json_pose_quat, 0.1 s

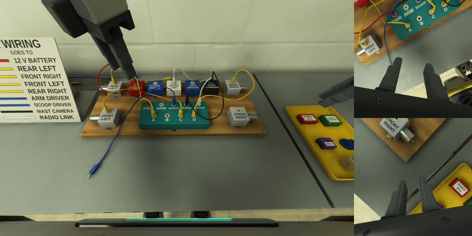R 363 -395 201, 16 26 -95, 84 -54 0, 21. L 347 107 304, 10 -8 -99, -66 -76 0, 38. Base. Head 0 53. Camera 114 0 450, 60 0 -80, 0 -100 0
{"right": {"position": [0.363, -0.395, 0.201], "rotation": [0.074, -0.868, -0.471, -0.135], "gripper": 0.021}, "left": {"position": [0.347, 0.107, 0.304], "rotation": [0.021, 0.935, -0.349, 0.059], "gripper": 0.038}, "base": [0.000, 0.000, 0.000], "head": [0.000, 0.929]}

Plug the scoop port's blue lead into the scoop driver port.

{"left": {"position": [0.311, 0.150, 0.305], "rotation": [-0.012, 0.929, -0.368, -0.022]}, "head": [0.000, 0.928]}
